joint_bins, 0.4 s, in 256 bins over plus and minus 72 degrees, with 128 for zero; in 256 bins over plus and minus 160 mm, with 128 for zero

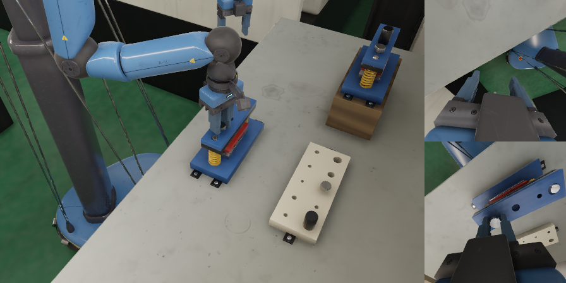R joints 12 -14 120 0 -106 -138, 335 -270 134, 0 0 -100, 81 58 0, 25. L joints -15 0 109 0 -109 -60, 418 126 147, 0 0 -100, -97 -25 0, 68. Torso joints 823. Base. Camera 249 -937 789, 7 68 -73, 100 -9 0

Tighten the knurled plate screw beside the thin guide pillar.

128 128 128 128 128 190 37 128 128 128 128 128 128 184 128 128 128 128
